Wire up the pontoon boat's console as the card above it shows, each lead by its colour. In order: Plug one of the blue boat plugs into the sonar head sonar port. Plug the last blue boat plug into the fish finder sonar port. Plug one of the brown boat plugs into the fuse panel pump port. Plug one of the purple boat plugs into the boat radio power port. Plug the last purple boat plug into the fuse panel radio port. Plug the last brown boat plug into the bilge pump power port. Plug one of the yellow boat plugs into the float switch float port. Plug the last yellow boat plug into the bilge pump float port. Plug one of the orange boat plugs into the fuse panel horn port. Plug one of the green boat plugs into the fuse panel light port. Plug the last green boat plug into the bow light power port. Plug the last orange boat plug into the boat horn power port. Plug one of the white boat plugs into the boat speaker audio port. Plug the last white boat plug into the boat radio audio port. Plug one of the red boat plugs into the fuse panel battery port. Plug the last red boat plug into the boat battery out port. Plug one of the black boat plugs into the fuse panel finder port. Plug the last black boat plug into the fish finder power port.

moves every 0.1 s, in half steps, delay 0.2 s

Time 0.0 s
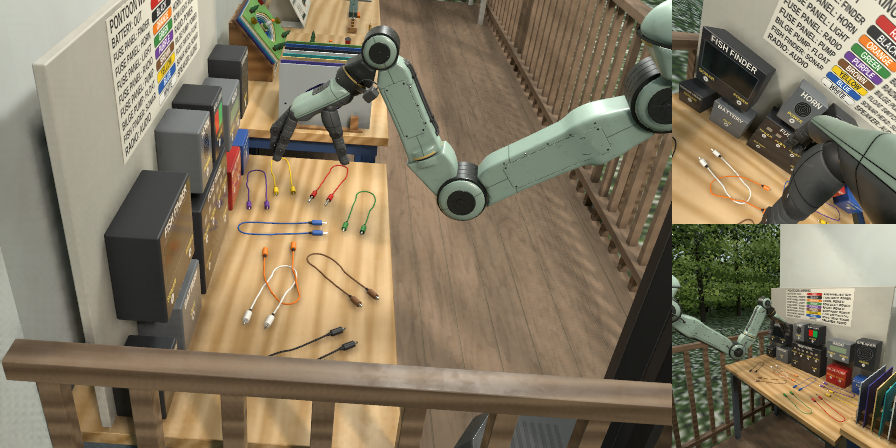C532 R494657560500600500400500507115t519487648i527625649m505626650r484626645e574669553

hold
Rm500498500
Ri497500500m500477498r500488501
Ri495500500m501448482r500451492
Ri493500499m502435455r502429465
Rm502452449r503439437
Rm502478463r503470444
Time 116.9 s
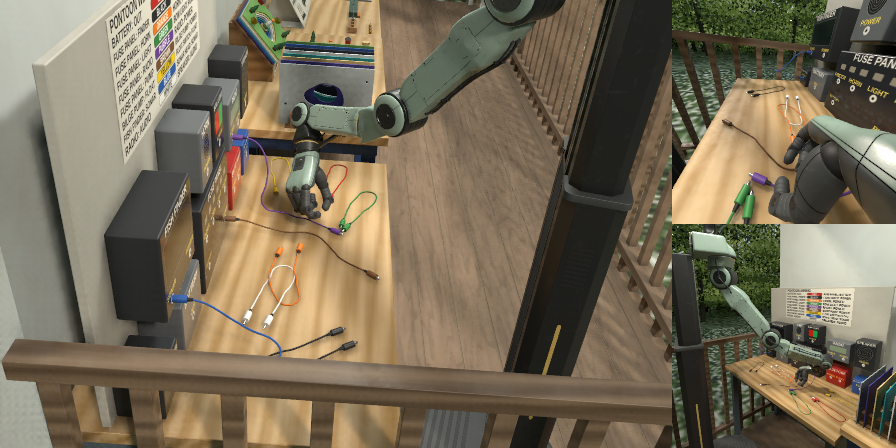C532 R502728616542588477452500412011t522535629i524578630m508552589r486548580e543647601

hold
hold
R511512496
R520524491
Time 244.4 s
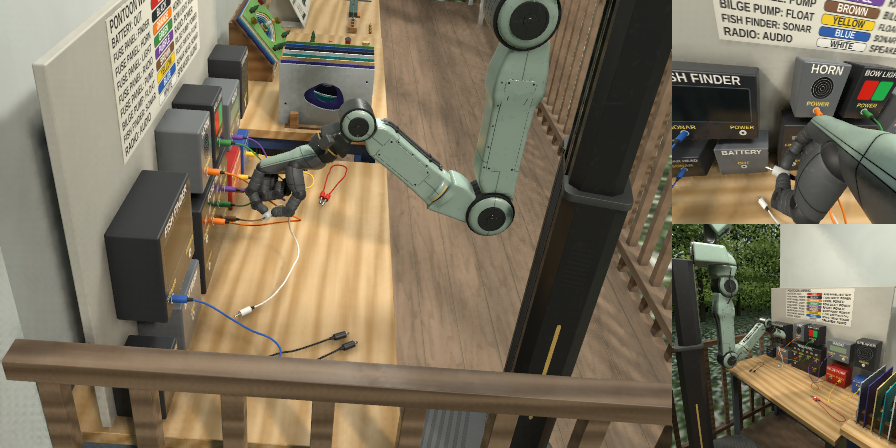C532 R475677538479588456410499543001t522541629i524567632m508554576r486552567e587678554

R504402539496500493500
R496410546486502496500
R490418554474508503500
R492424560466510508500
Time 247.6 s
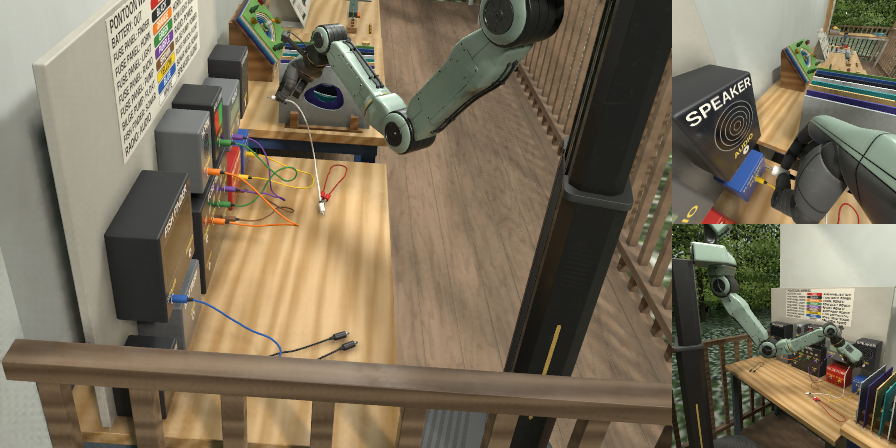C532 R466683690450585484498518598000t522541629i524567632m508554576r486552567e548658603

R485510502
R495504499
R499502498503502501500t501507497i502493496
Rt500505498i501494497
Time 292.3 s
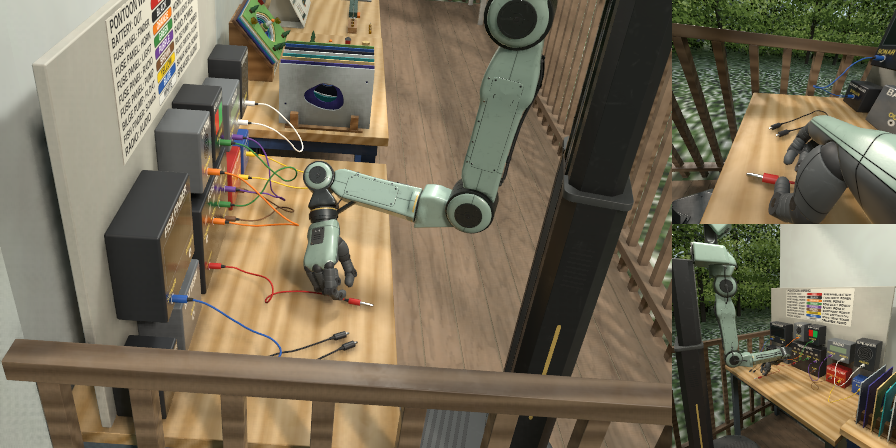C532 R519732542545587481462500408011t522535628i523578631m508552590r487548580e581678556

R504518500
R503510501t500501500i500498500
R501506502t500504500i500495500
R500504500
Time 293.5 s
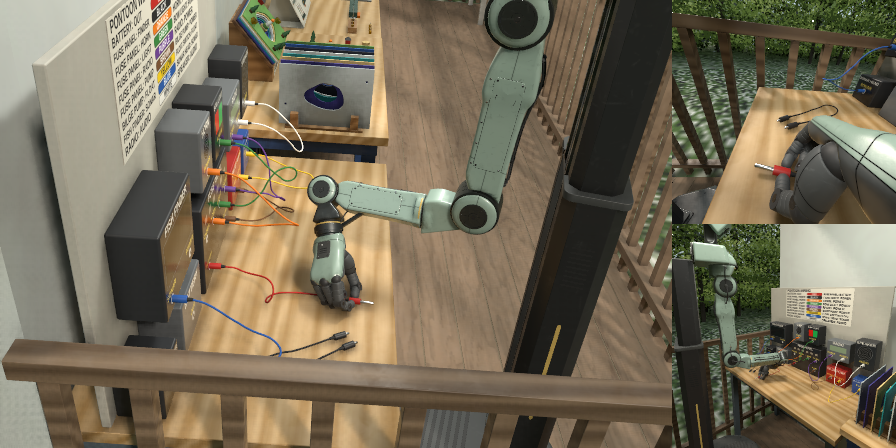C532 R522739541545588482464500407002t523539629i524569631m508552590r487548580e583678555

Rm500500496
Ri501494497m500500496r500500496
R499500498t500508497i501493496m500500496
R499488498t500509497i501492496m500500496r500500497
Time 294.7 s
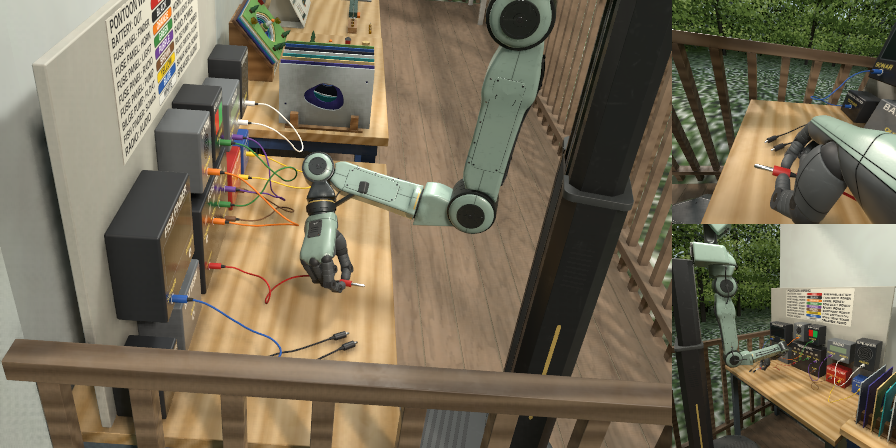C532 R514722536542589481460499408001t522540629i525567631m508553576r486550569e580678556

R465488483501558497500t501509496i502491495
R468492484502562499500
R465494483502562499500
R465498483501562497500
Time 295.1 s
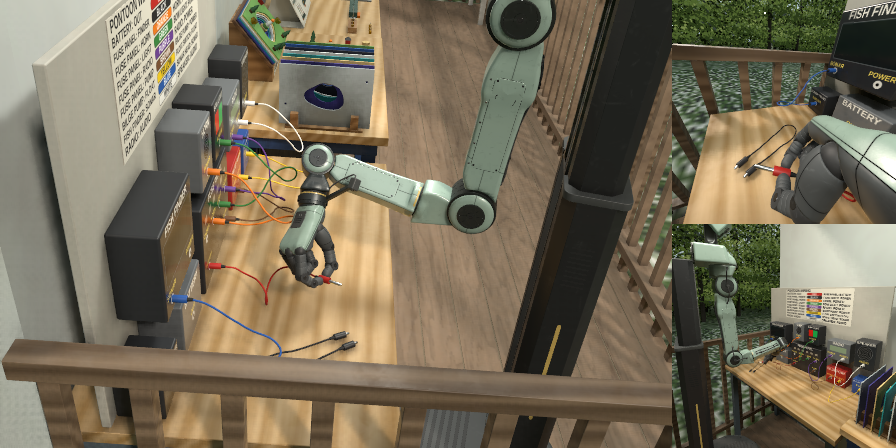C532 R504717531539587470435502424001t522540629i525567631m508554576r486552568e582678555

R467500482501562497500
R467502482502562499500
R465504483500560500500
R458500483499556505500
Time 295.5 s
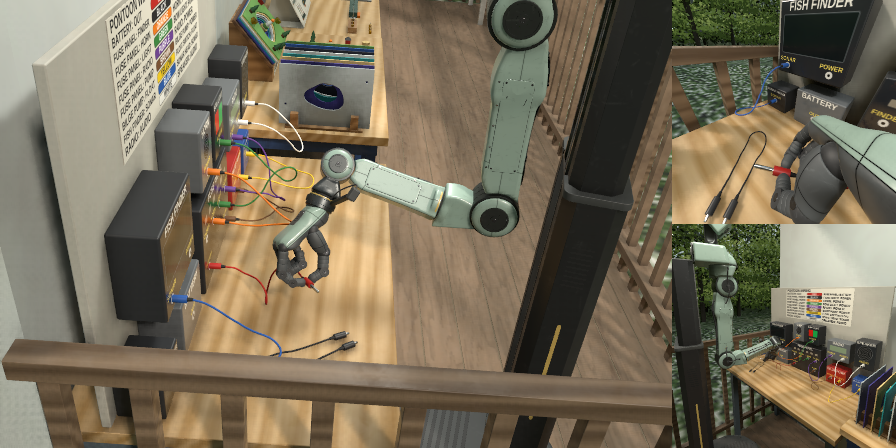C532 R495716527524587457408506461001t522540629i525567630m508554576r486552568e593678553

R449494483497554511500
R457498485496550509500
R474504487497544502500
R484512488498542497500
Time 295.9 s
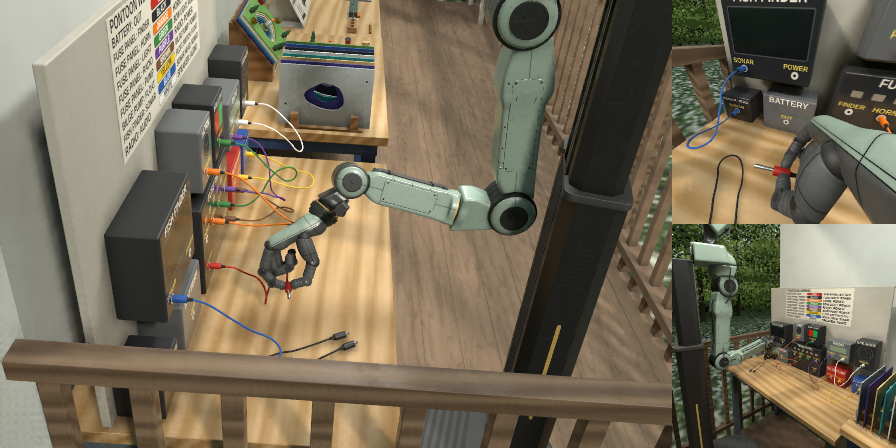C532 R484715522499587450400504509001t522540629i525566630m508554576r486552568e600677555

R492520491500540491500
R497524490499540489500
R492524491500542491500
R484518488499544494500
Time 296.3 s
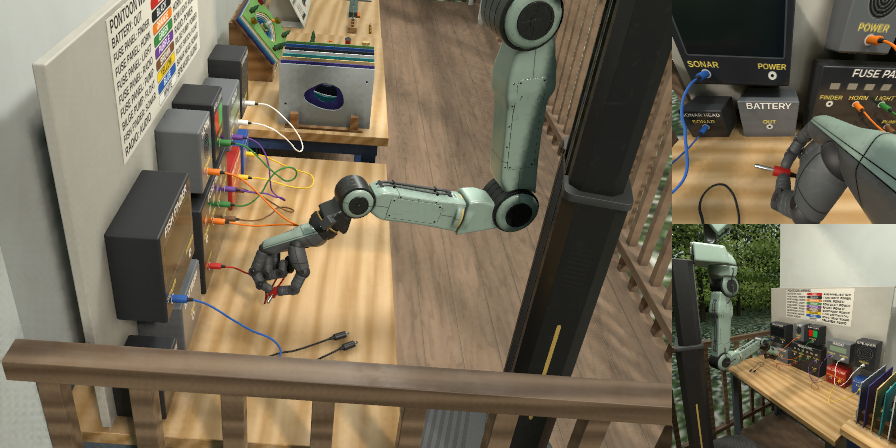C532 R479718519485586451409507540001t522540629i525566630m508554576r486552568e600677558

R478512485498546497500
R475512484499550498500
R472514484499552498500
R468516484496556498500
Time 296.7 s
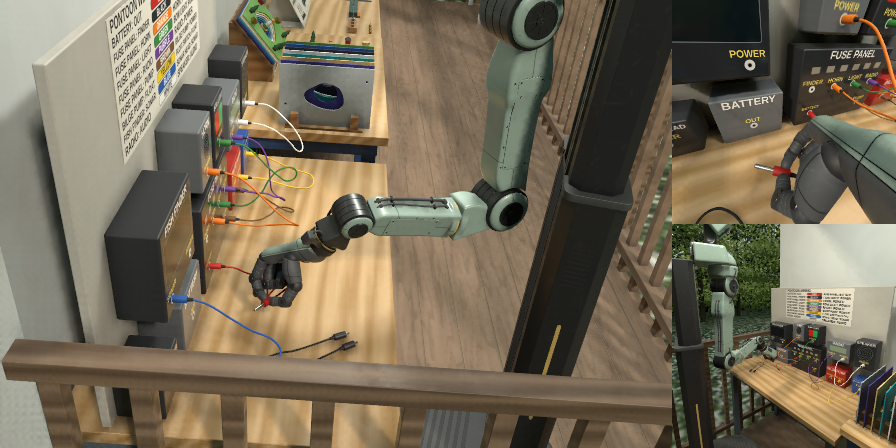C532 R475722517474586457428512568001t522540629i525566630m508554576r486552568e594678558

R466516485496558498500
R467516487496560498500
R467514487496560498500
R464514489497550499500
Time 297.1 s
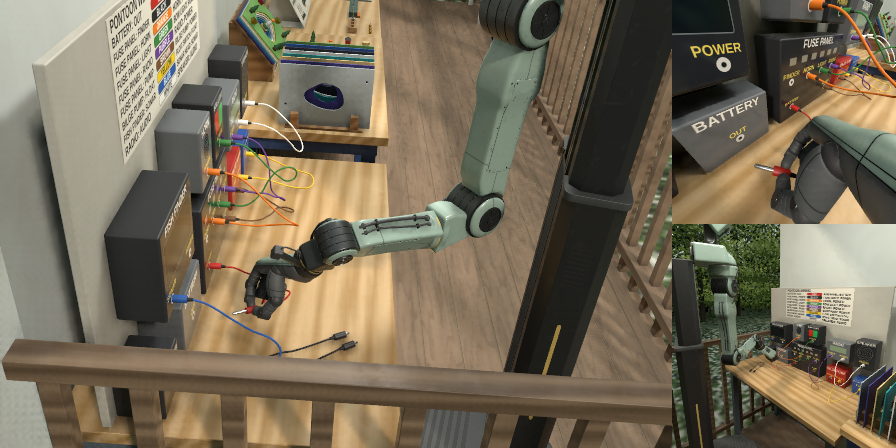C532 R468725514458586470463514592001t522540629i525566630m508554576r486552568e579678550

R459516493497536499500
R469512499499522498500
R484506500499512498500
Rt502507497i501494497
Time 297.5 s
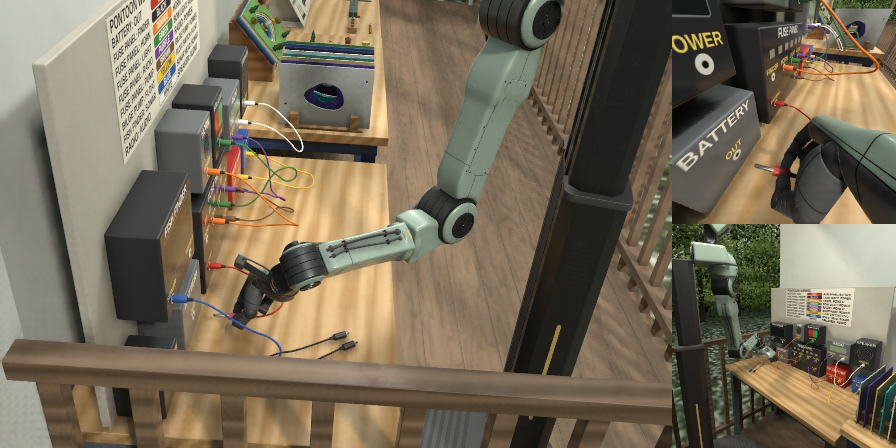C532 R461728513450585484497517599001t522540629i525566630m508554576r486552568e563675539

Rt501505498i500496498
Rt501504498i500497498
hold
Rm500500501
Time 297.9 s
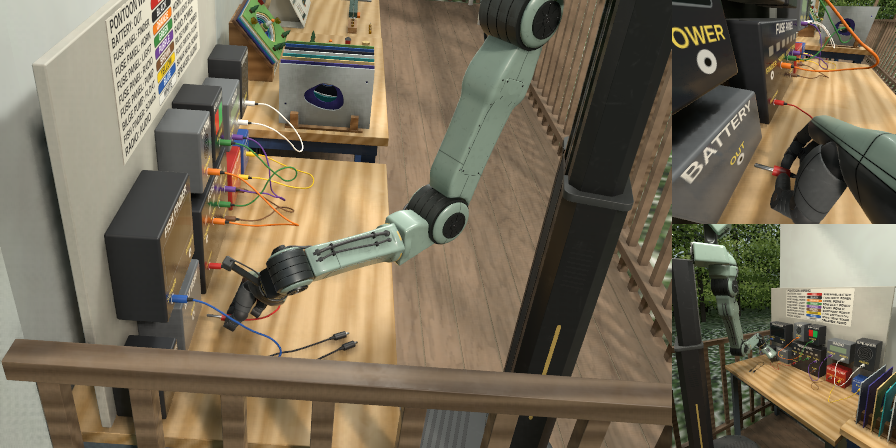C532 R457730513450585488506517598001t523540629i525566630m508554576r486552568e560674537

hold
R494500501501502497500
R483502503500504496500
R478502501499506494500
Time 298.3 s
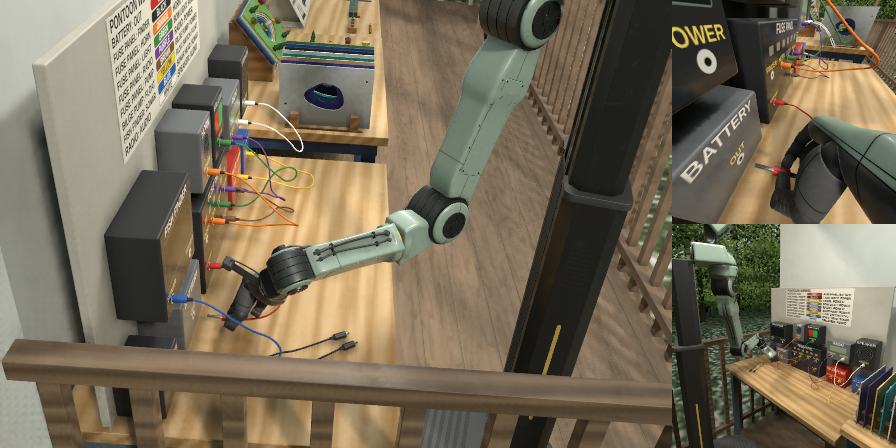C532 R457730513450586488506517598001t523540628i525567630m508554577r486552568e560674537

R478500501500506491500
R482498501
R487498501499502498500
R491498500r500499501
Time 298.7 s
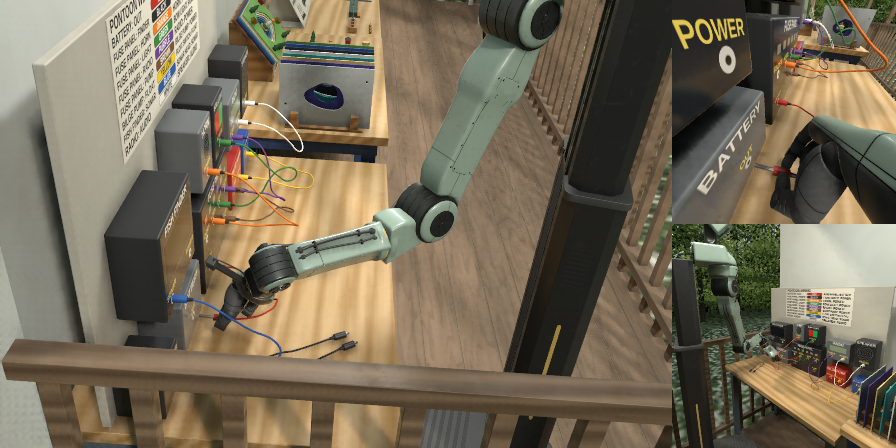C532 R453730513454588490511517598001t523540628i525567630m508554577r486552568e553671534

R493498499
R493500499
R491500500
R491500500
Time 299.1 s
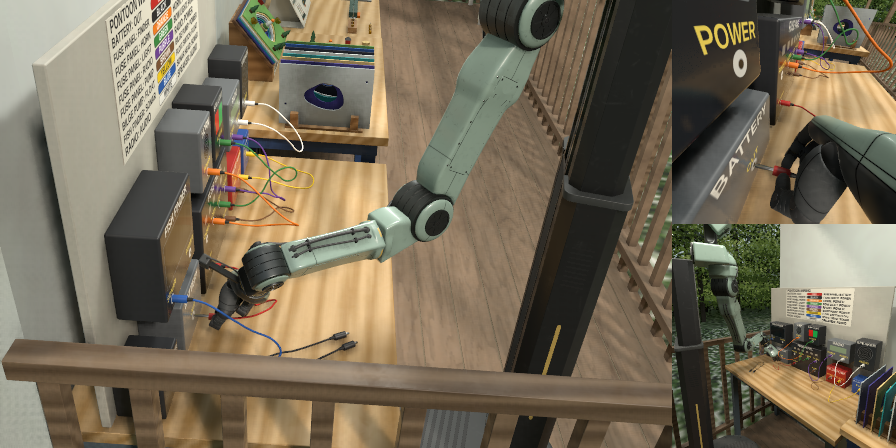C532 R451730513454588490511518598001t523540628i525567630m508554577r487551568e551670533

R489498501
R487498501
R484500500
R488500500
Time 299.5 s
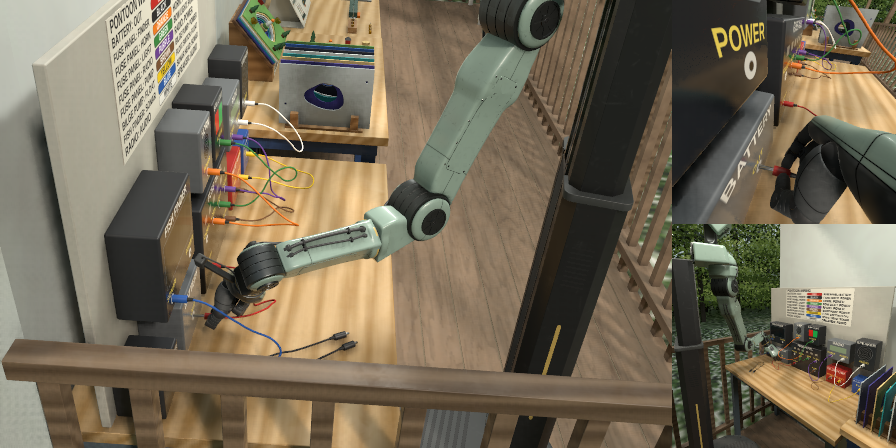C532 R448730513454588490511518598001t523540628i525567630m508554577r486551568e549669532

Ri501495499
Rt502505498i501495498m500500499r500501499
Rt502506498i501494497
Rt502508497i501493496
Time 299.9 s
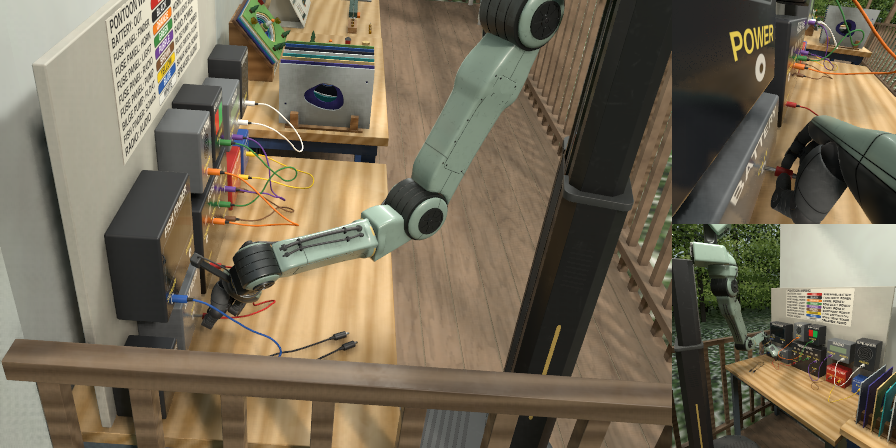C532 R447730513454588490511518598001t522540628i525567630m508554577r486551568e547668532

R497500499501498502500t502513494i502488493m500500501r500499501
R497500499500498504500t503520490i504482489
R494500501501498506500
R488498500t503520490i504481488m500500499r500501499
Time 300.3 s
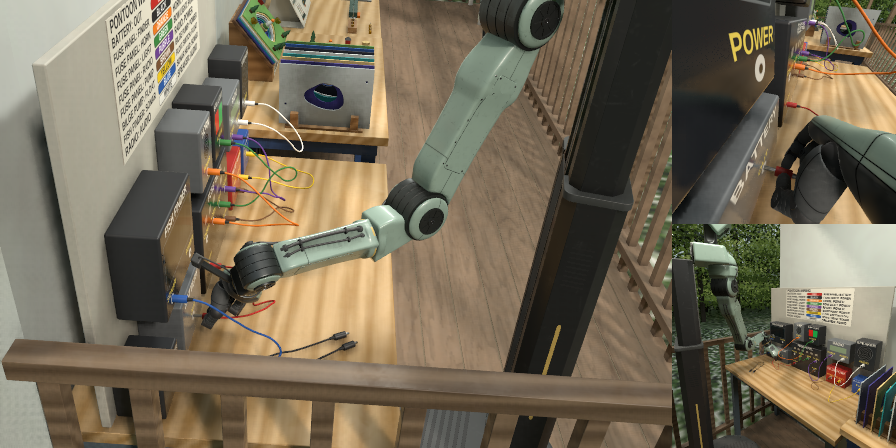C532 R447730513453588489510517598001t522541628i525567630m508554576r487551568e548669532

R484498500
R482500501
R485500502
R482500501
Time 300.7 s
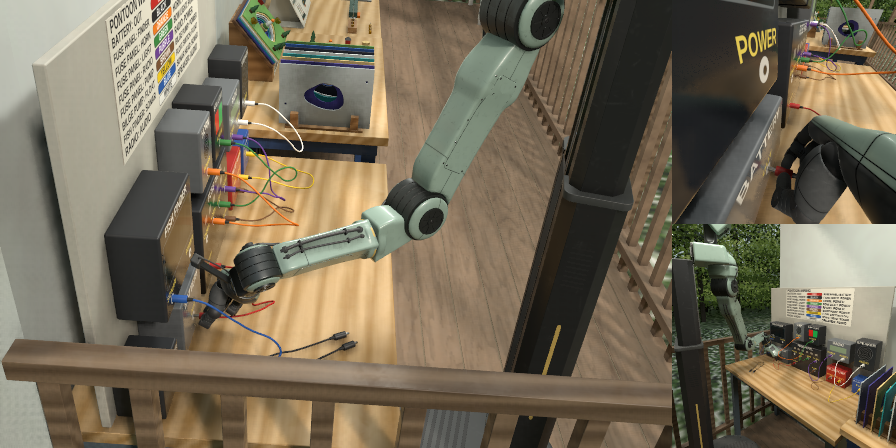C532 R445730513452587490509517598000t522541628i525567631m508554576r486552568e548668532

R478500501
R476500502
R475500500
R478500501
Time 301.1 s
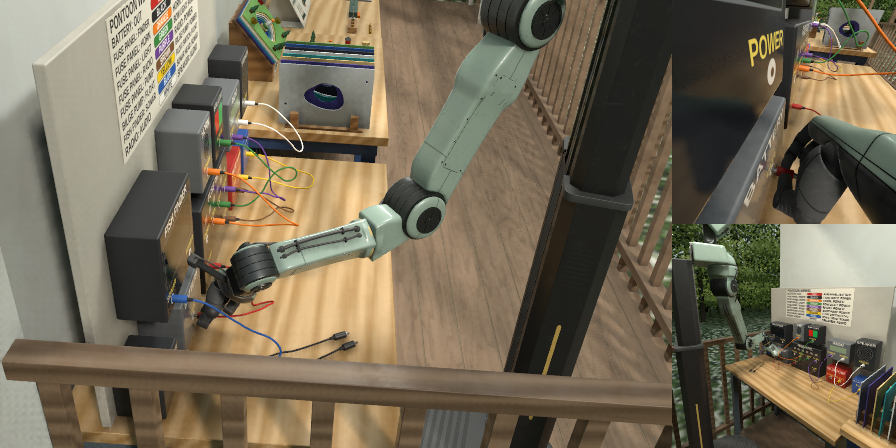C532 R444729513451587490509517598000t520542628i525567631m508554576r486552567e546668531

R482500501
hold
hold
R492500502
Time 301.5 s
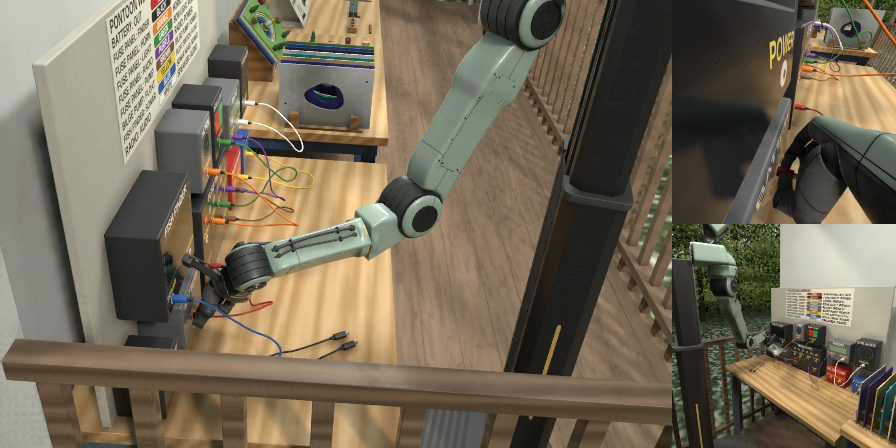C532 R441729513452587490509517598000t520542628i525567631m508554576r486552567e544667530

R497500502t505515493i503484490
R498500501t502505498i501494497
Rt499500500i499500500
Rt499499500i499501500
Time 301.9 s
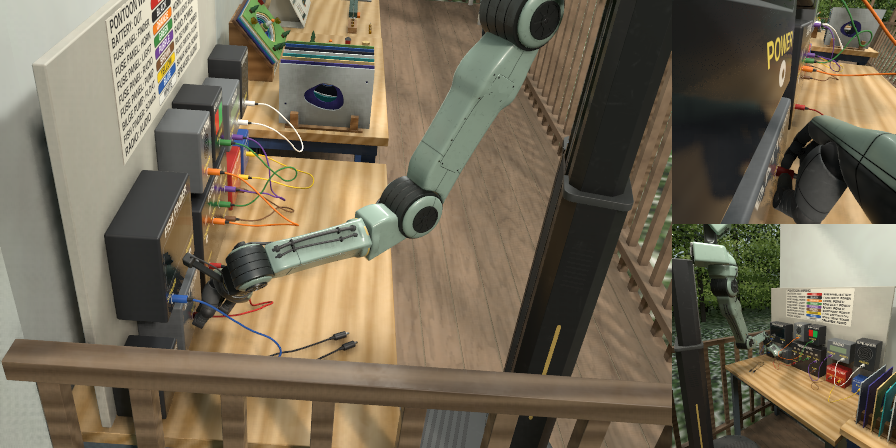C532 R442729513451587490509517598000t520542628i525567631m508554576r486552567e545667531

Rt500499500
Rt500499500i500501500
Rt501497500i500503500
Rt501493500i499510499m500499504r500498503
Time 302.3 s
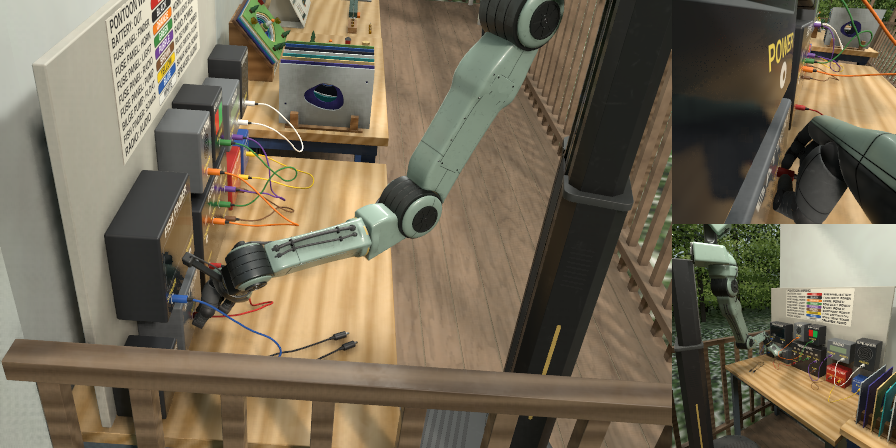C532 R441729513451587490509517598002t519540628i524568631m508554576r486552567e544667531

Rt503491501i499511499m500498508r500499506
Rt502495500i499507499m500498509r500499506
R504498500t502500500i500501500m499500507r500499507
R526490501t500503500m499501506r500499506
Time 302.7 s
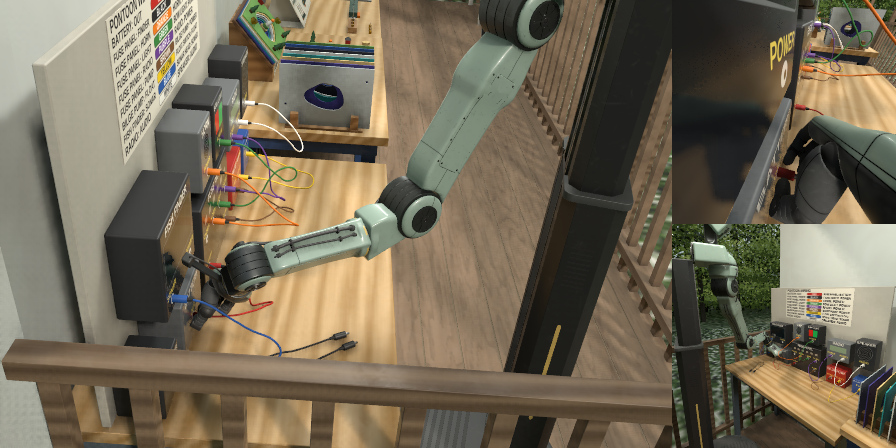C532 R441729514451587490509517598014t521532629i523578630m508552581r487550572e544667531

R549480502500496500500r500498505
R552478503501482502500t500502500r500499503
R545482502503466501500m500500501
R538488502502450499500
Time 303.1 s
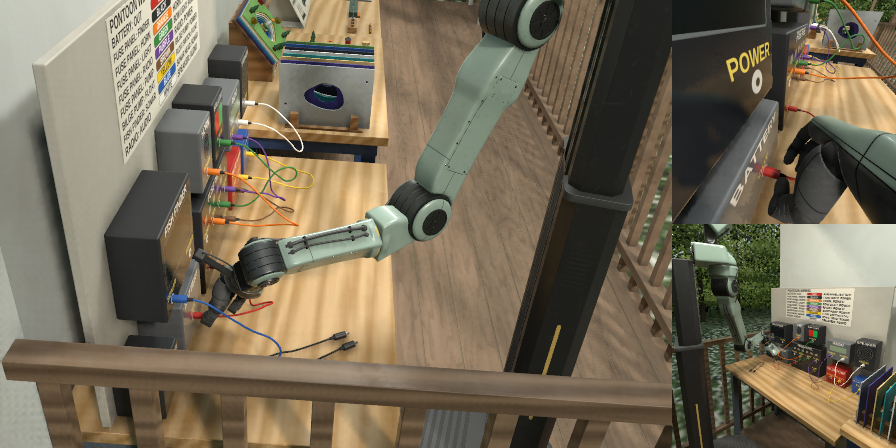C532 R448726514452587488506517598012t522534629i524578630m508552588r487549579e550670533

R531492501502442499500
R530494504504438500500m500500501
R532494503503438501500
R532494503503438501500
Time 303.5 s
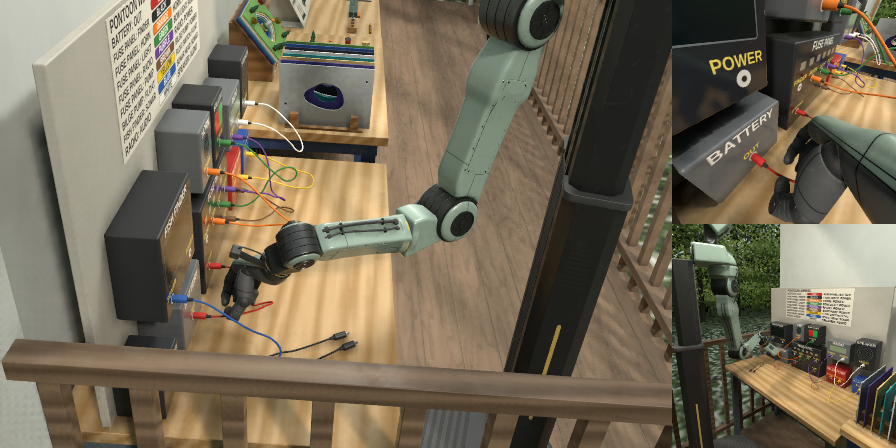C532 R456724513460587472468515594010t522535628i524578630m508552589r487548579e566676543

R531494501503438501500
R530494499501442502500
R527496499501446502500
R525498500502448503500
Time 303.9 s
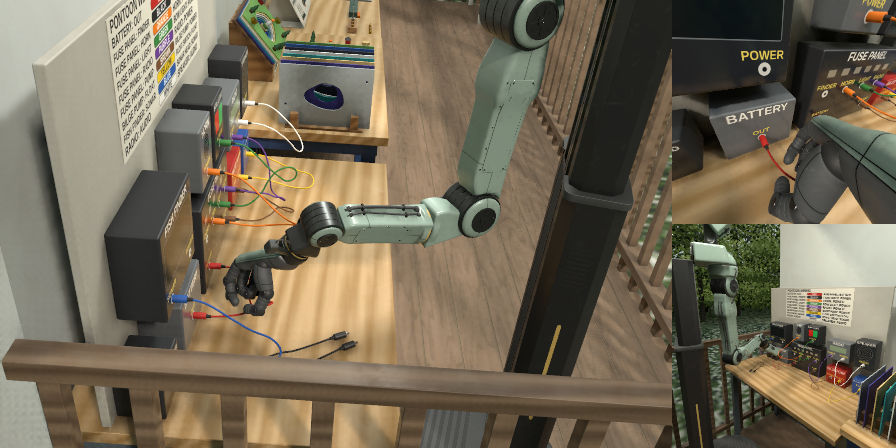C532 R464722513477588459429513569010t522535628i524578630m508552590r487548579e579678551

R527498499502448503500
R527498499501448502500
R524498498501448502500
R522500499501448502500
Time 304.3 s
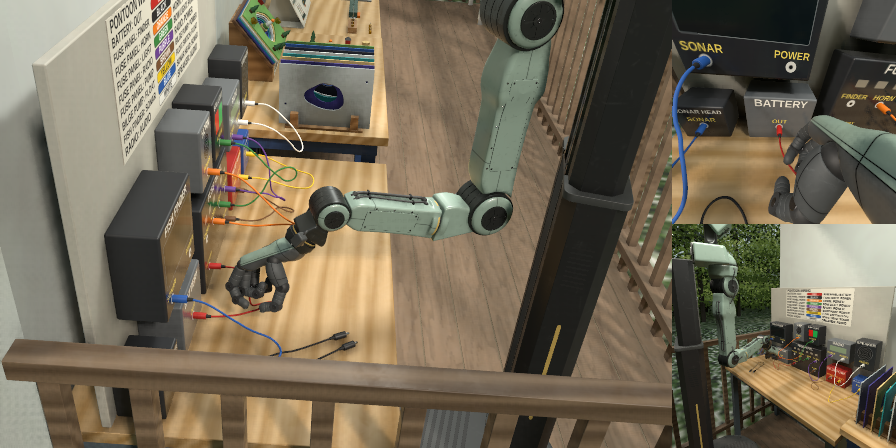C532 R470722512491589455409511539010t522535628i524578630m508552590r487548579e587678555

R525500500501448502500
R527500499501446502500
R529500498501442502500
R530500497501438502500
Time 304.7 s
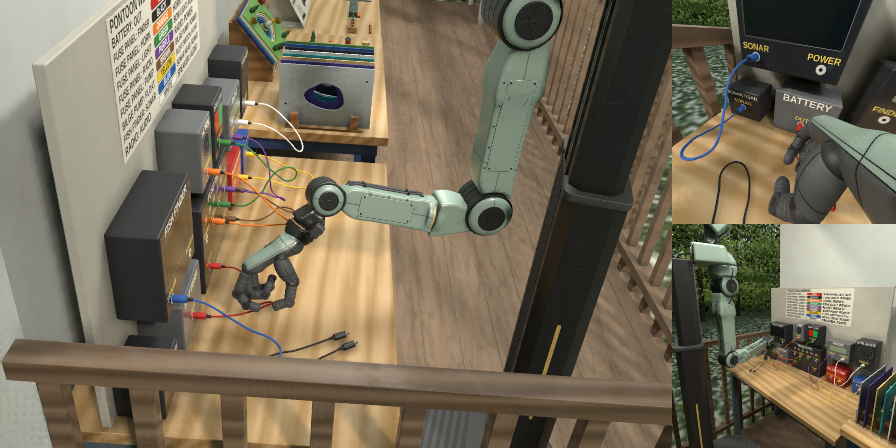C532 R477722512510589456400509495010t522535628i524578630m508552590r487548579e587678554

R532502496501438502500
R529500495499438503500
R532502496499438503500
R532502496501438502500
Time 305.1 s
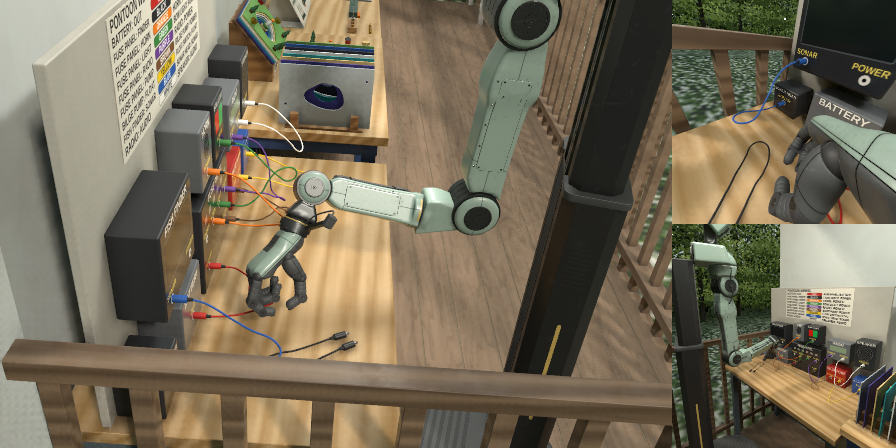C532 R485722511526590466413506451010t522535628i524578630m508552590r487548579e581678554

R531502494500438500500
R531502494498438501500
R533502493498436501500
R534504492500436500500
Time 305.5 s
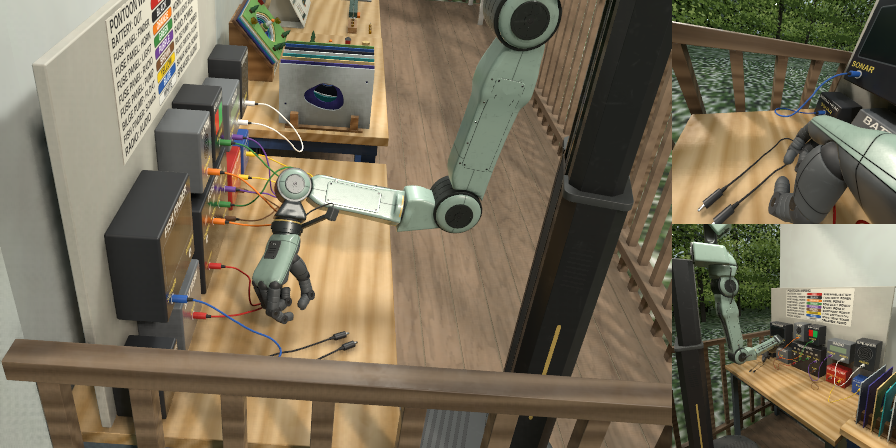C532 R493722511536591480445504416010t522535628i524578630m508552590r487548579e571677554

R533506493500438500500
R531508494497438499500
R528518496497444499500
R523526496500454500500
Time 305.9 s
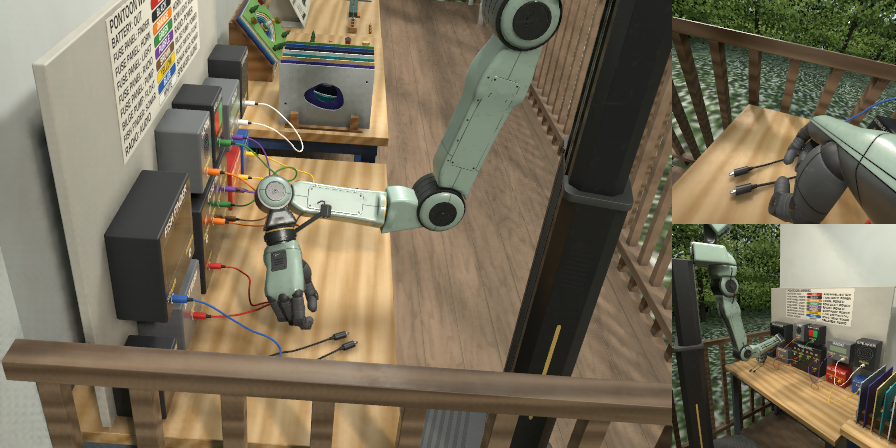C532 R500723510540592498491501400010t522535628i524578630m508552590r487548579e562676552

R517522497500468500500
R508512498500484500500
R502504499502494499500
hold
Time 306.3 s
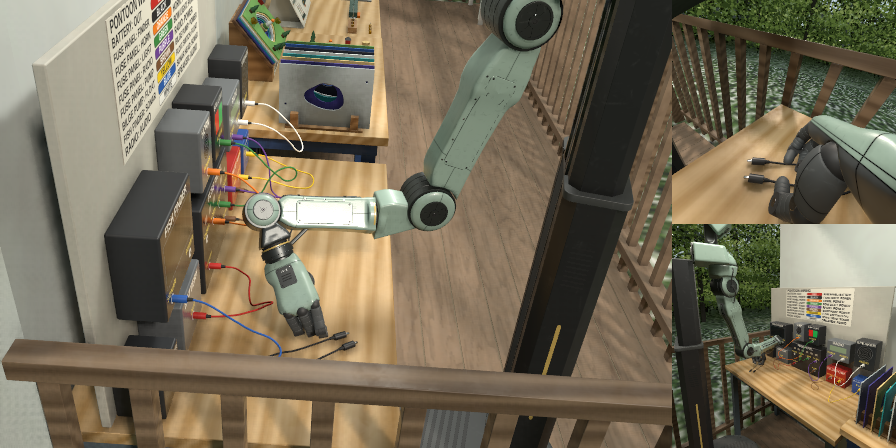C532 R505728509538592509521500402010t522535628i524578630m508552590r487548579e556674549

hold
R516512507500498496500
R530524513501498493500
R536530514501498493500
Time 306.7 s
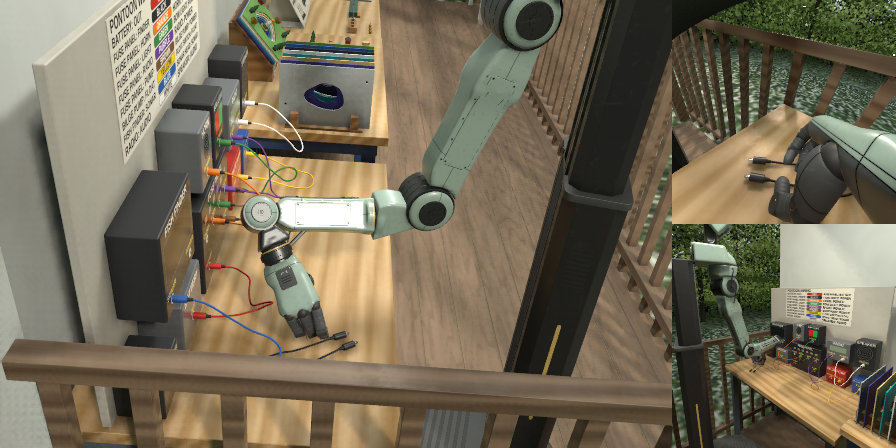C532 R505728510539592510523501403010t522535628i524578630m508552590r487548579e555674548

R534530515501496493500
R524528509502494492500
R509524504502494492500
R503518501501496495500
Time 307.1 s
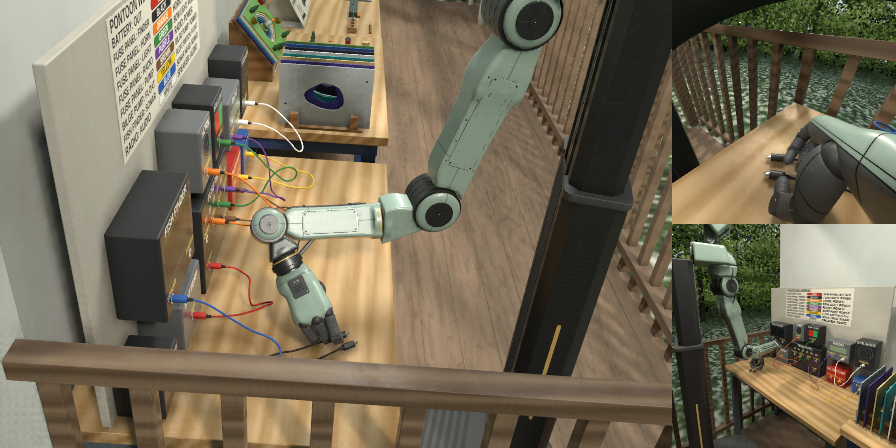C532 R513735513544589511526499403010t522535628i524578630m508552590r487548579e558675550

R503512501
R503506498
R502504496t500501500i500499500
R502504496t500504500i500496500
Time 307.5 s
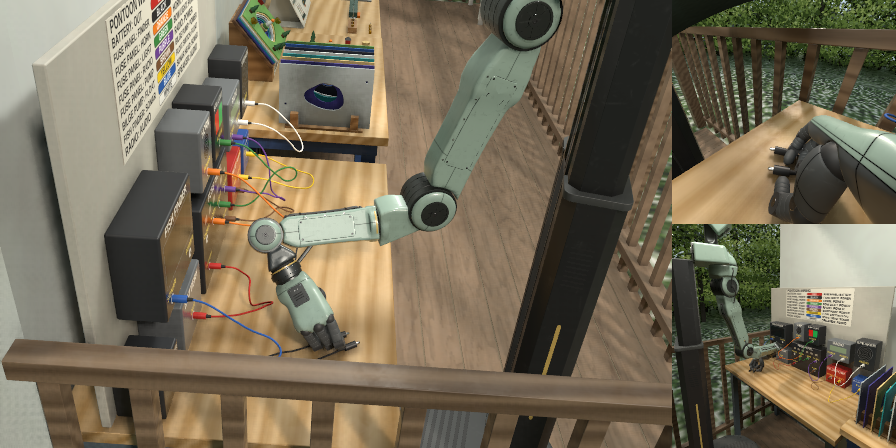C532 R514738513547587513528499404010t522535628i524577630m508552590r487548579e556674549

R502504499
R503506501t500504500i500496501
Ri500496501
hold
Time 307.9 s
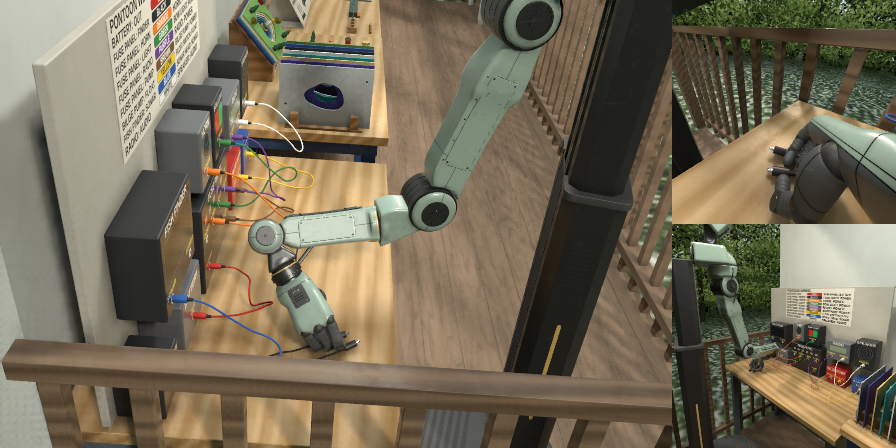C532 R514738512547587513528499404005t522539628i524574630m508552590r487548579e556674549

Rt500501500i500496500
Rt500503500i501496500
Ri501495500
Rt500500499i500501500
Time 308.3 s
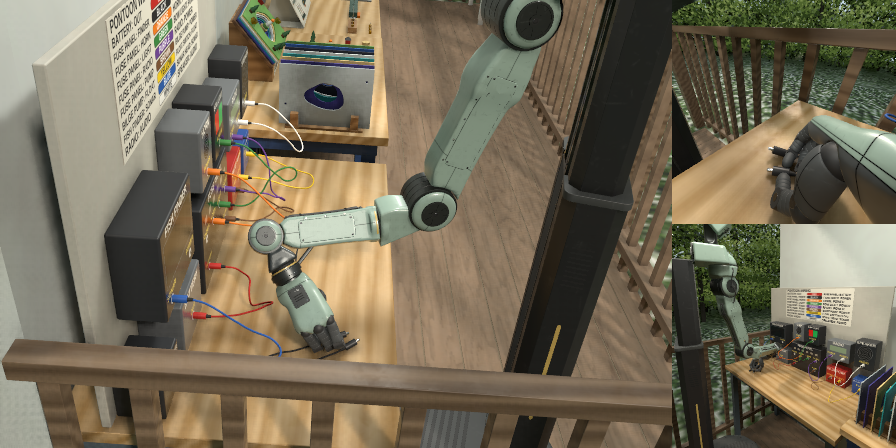C532 R514738512547587513528499404001t522541629i524570630m508552590r487548579e556674549

Rt500502499i500499499m500500498r500500499
Rt500505497i500496497m500500496r500500496
Rt501505498i501494498
R502498499t501506497i501494497m500500496r500500496
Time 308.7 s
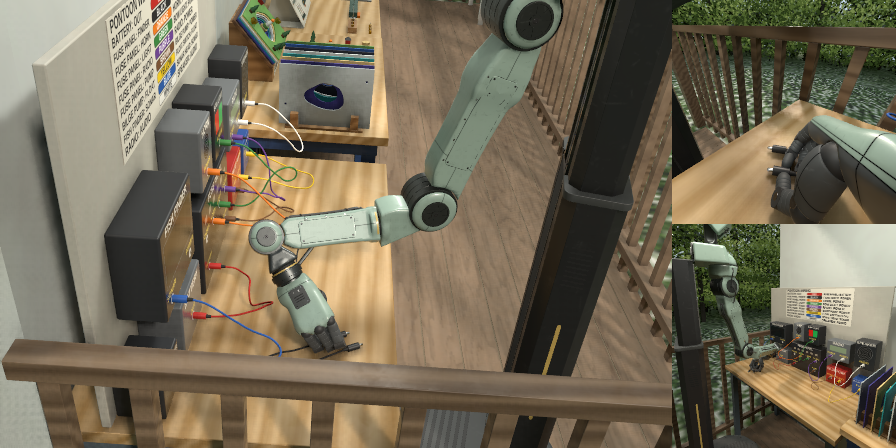C532 R514739513547587513528499404000t522541628i525569630m508552589r487549579e556674549

R502486499499502503500t501507497i501494497m500500496r500500497
R500470500499508505500t500509497i501492497r500500497
R496450500495522503500m500500496r500501497
R489434497490536499500m500500496r500501497
